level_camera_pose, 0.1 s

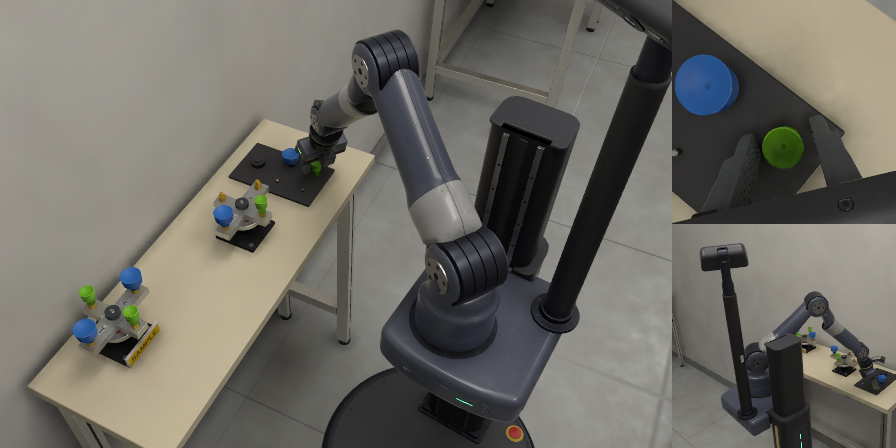R -49 1177 1254, -16 93 32, 89 0 45, 43. Base. Camera 2062, 0 74 67, 100 0 0
R488794564484593532589500545043 B500500500

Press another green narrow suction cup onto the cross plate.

R488794564483593532589501545019
